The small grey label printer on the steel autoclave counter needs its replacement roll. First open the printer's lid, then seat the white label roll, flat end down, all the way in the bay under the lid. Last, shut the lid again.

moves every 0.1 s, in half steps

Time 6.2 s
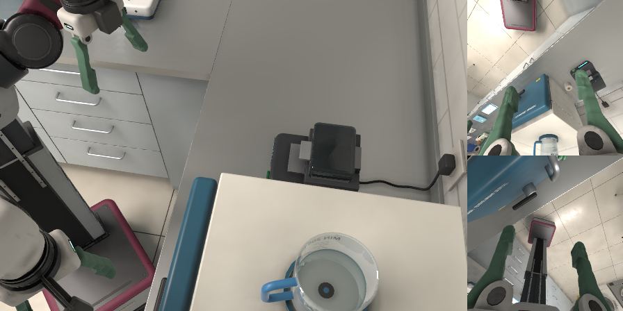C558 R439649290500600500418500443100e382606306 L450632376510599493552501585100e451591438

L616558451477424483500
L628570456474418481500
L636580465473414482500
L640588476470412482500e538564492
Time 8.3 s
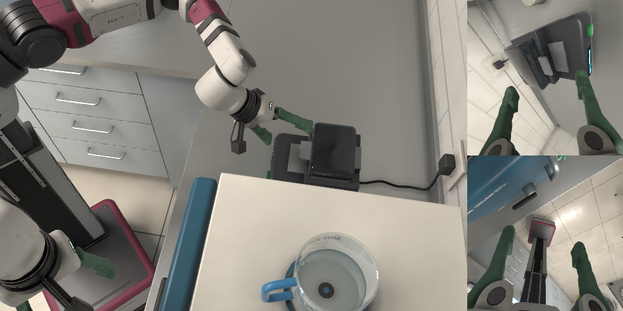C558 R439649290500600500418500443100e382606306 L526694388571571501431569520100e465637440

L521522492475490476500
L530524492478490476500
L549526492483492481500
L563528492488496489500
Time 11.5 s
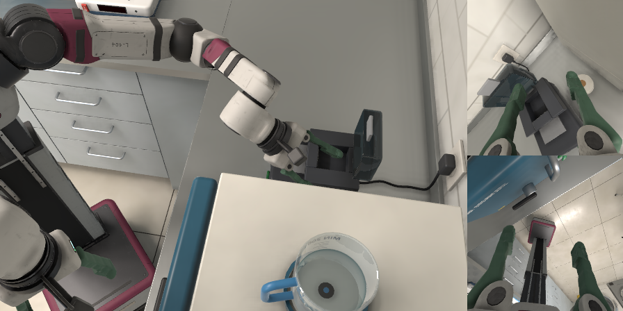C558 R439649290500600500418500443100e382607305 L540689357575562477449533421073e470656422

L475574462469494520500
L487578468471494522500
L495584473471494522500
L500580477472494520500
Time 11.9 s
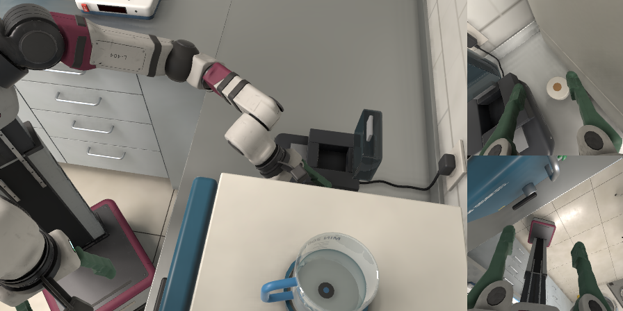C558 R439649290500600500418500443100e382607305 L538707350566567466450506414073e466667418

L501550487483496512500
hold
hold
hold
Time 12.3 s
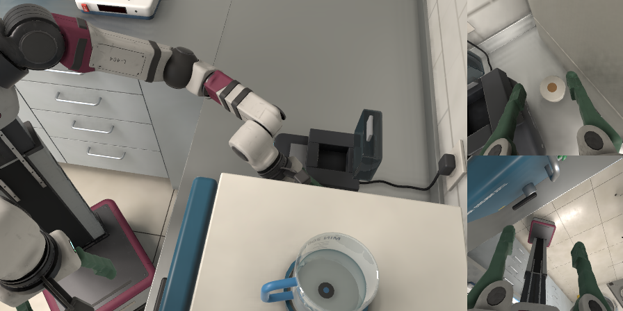C558 R439649290500600500418500443100e382607305 L538711349565567464451500413073e465670416

hold
hold
L508516489
L514530477
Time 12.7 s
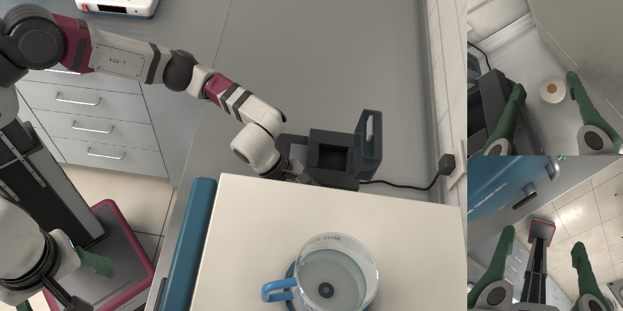C558 R439649290500600500418500443100e382607305 L540713348565567464451500413073e465670414

L508536480
L501538493500500500496
L499540499
L499536501
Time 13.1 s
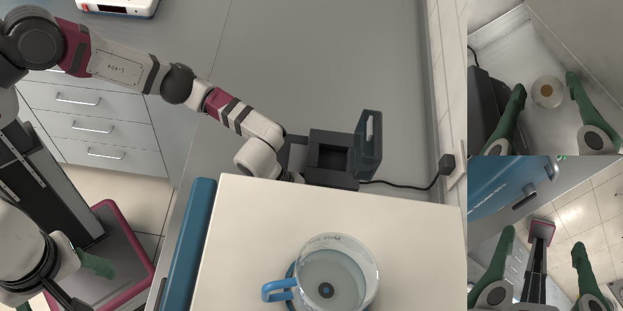C558 R439649290500600500418500443100e382607305 L540722346565567464451500413069e464674408

L499520501
L499506499
hold
L500500500500500500476
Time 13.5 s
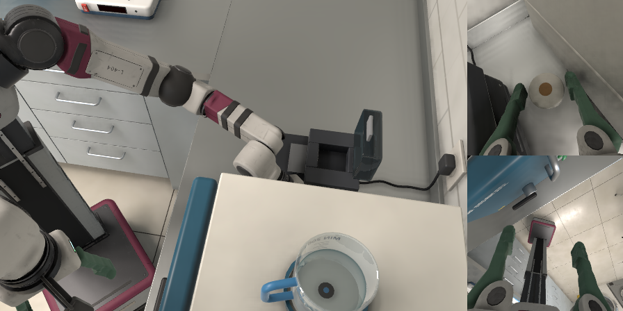C558 R439649290500600500418500443100e382607305 L540724346565567464451500413068e463675407

hold
hold
hold
hold
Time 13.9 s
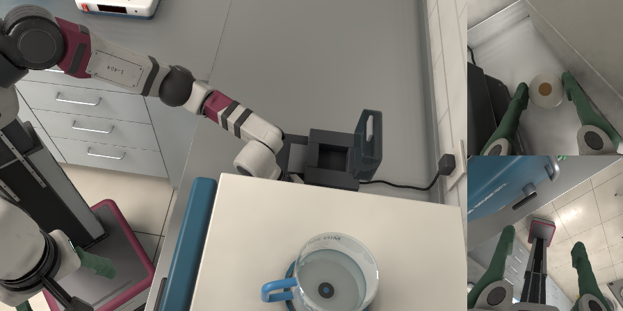C558 R439649290500600500418500443100e382607305 L540724346565567464451500413058e463675407

hold
hold
hold
L500458500
L500420500
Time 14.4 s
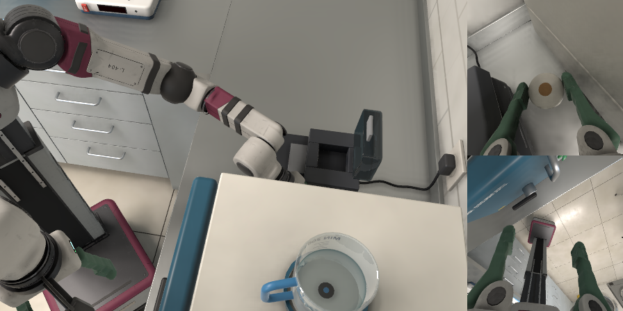C558 R439649290500600500418500443100e382607305 L540718346565567464451500413058e464674409

L499406501
L499406504
L499410518
L501422537500498500500
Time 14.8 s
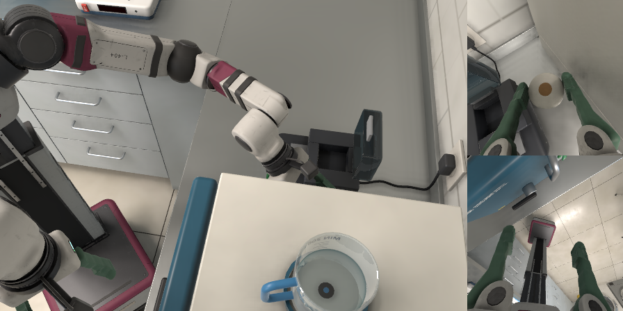C558 R439649290500600500418500443100e382607305 L540698349565567464451500413058e468664415

L504446562
L507470582
L517484589
L530492587
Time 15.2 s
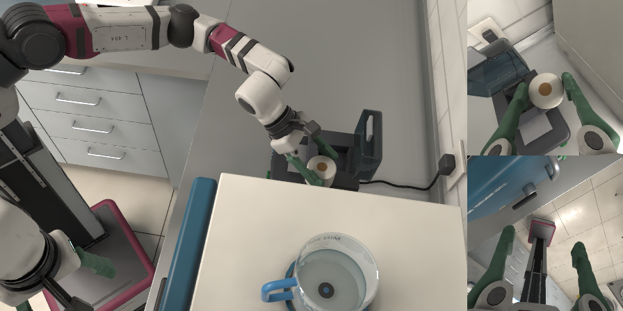C558 R439649290500600500418500443100e382607305 L543692366565567464451500413058e468653429

L541498581500498500500
L548502571
L541508553
L528516535
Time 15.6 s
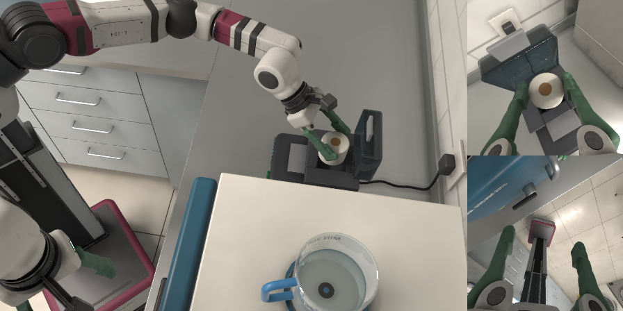C558 R439649290500600500418500443100e382607305 L552693381565568465452500412058e467650433

L514516517
L504512507
L499506501
hold
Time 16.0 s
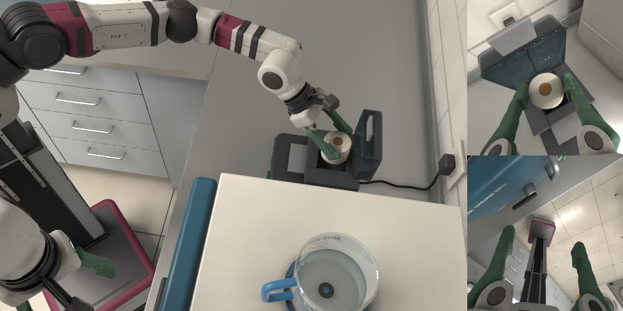C558 R439649290500600500418500443100e382607305 L553696382565567465452500412058e467652432

hold
hold
L499510499
L499522499
L500534500
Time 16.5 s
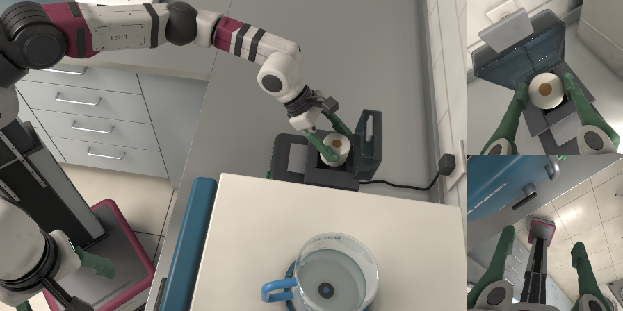C558 R439649290500600500418500443100e382608305 L553698382565567465452500412058e466654432

L500542500
L499536499
L497524500499500499516
L497512500
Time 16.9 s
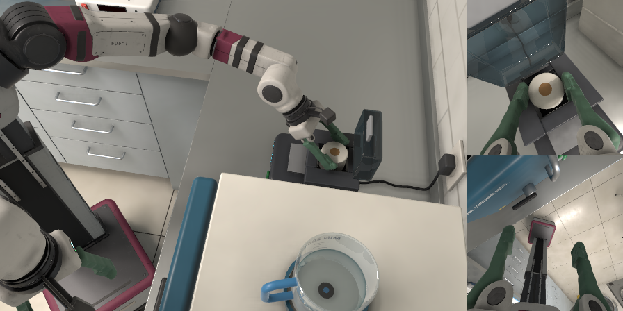C558 R439649290500600500418500443100e382607305 L553706382565567464452500412058e465659430

hold
hold
hold
hold
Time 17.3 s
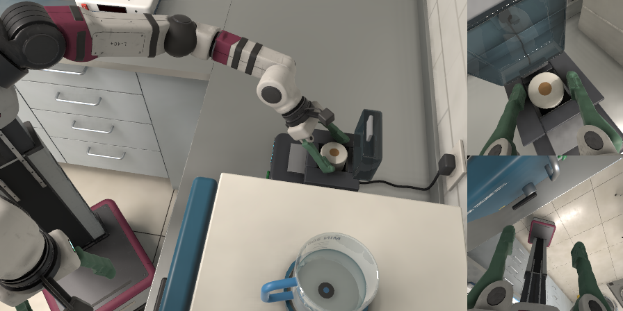C558 R439649290500600500418500443100e382607305 L553706382565567464452500412074e465660430

L500500500
hold
hold
L494460497497498494500
L490422493494496489526
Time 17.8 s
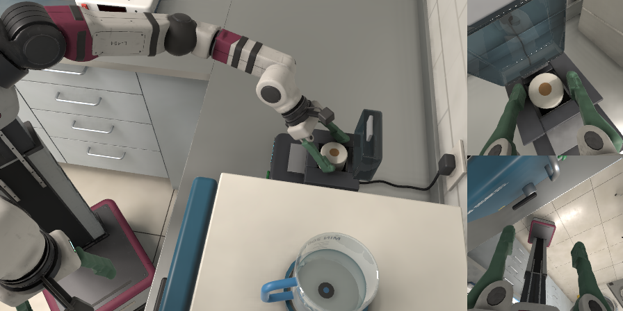C558 R439649290500600500418500443100e382607305 L552703382567565464453500412074e465658431

L494412480494496486500
L502414466491496483500
L509416459491496483500
L513418457491496483500
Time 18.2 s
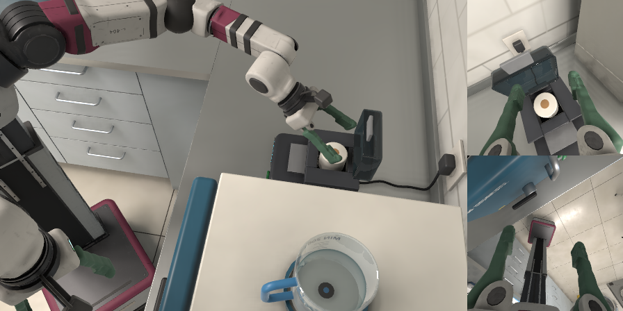C558 R439649290500600500418500443100e382607305 L553684375575554463456500410083e467647435

L526424464493498487500
L540434472494498492500
L549472481497498494500
L553512488
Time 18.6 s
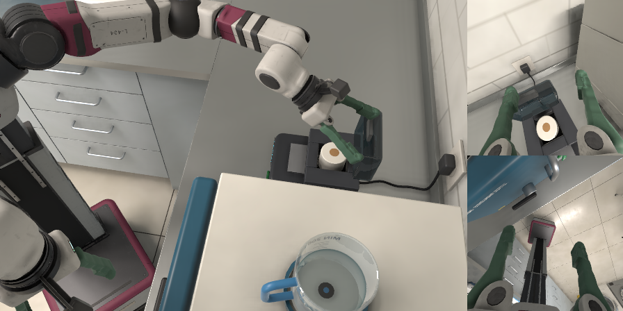C558 R439649290500600500418500443100e382608305 L561671369580547462457500410100e471647427

L558530489
L548532491
L496520502
L441508515
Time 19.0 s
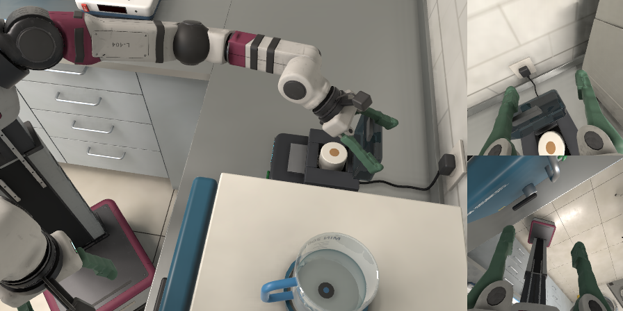C558 R440649289500600500418500443100e382607305 L568677367580547462457500409100e472652418

L411504526
L406510526
L408524520500502503500
L417540514502504504500
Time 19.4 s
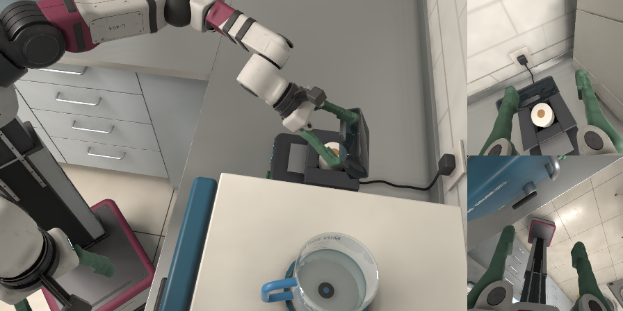C558 R439649290500600500418500443100e382607305 L549679372580546462457500410100e467643437

L425554511
L431564511503502506500
L441574513503504506500
L449578512502504504500
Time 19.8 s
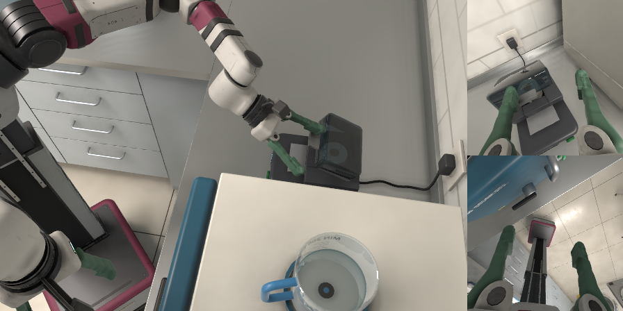C558 R439649289500600500418500443100e382607305 L534693374578549461455500411100e463642443

L466566509
L483548506
L494528500
hold
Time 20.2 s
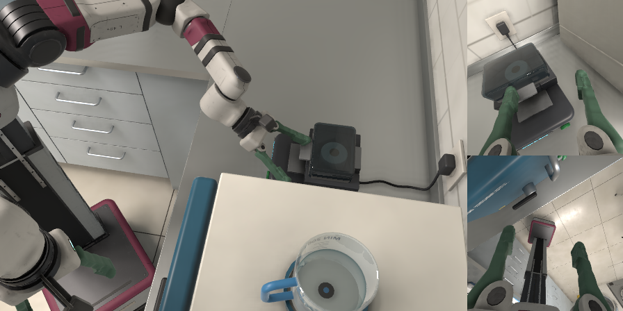C558 R439649290500600500418500443100e382607305 L530703375578549460454501411100e459651444

L499504499500500503500
hold
hold
L486468500505500515500
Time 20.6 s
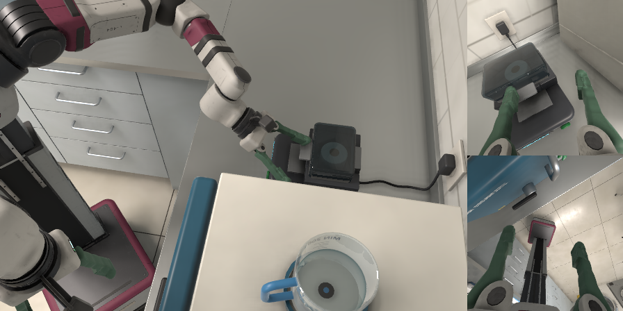C558 R439649290500600500418500443100e382607305 L530703375577550461454501411100e459651444

L476432499510500527500
L480414492516500529500
L488410483518500531500
L494408480515500531500
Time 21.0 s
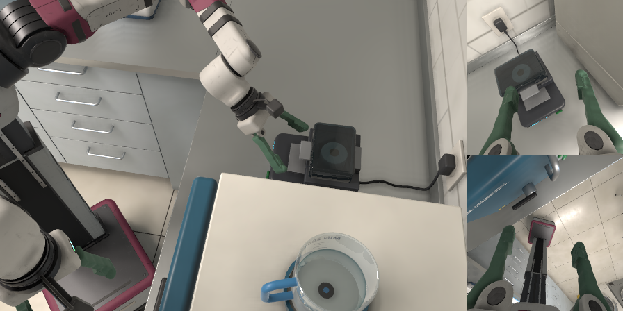C558 R439649290500600500418500443100e382607305 L526687374565569467455501411100e465627441

L497414480513500529500
L498446487507502518500
L498482496
L500496500
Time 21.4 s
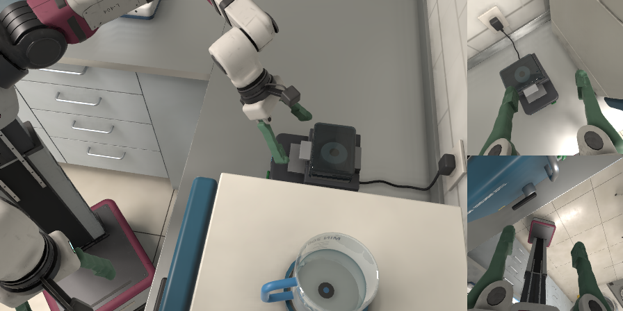C558 R439649290500600500418500443100e382607305 L525675371555579472454500411100e466622438

hold
hold
hold
hold
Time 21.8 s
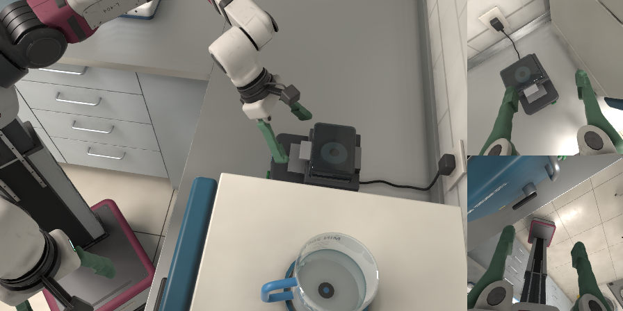C558 R439649290500600500418500443100e382607305 L525675371555579471454500411100e466622438

L499498499
hold
hold
hold
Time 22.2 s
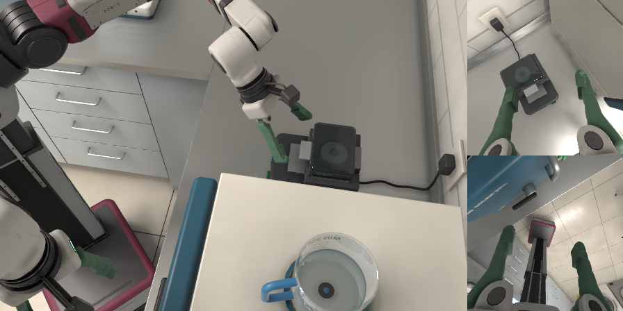C558 R439649290500600500418500443100e382607305 L525675371555579471454500411100e466622438

hold
hold
hold
hold
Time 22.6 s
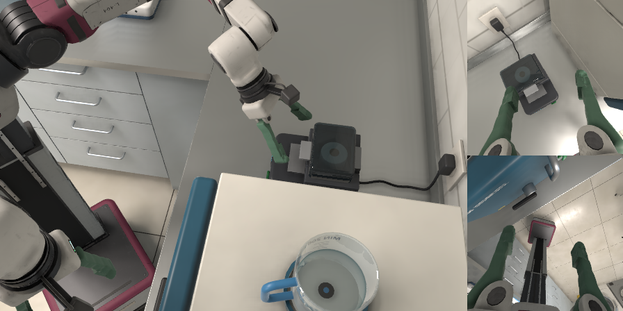C558 R439649290500600500418500443100e382607305 L525675371555579471454500411100e466622438

done
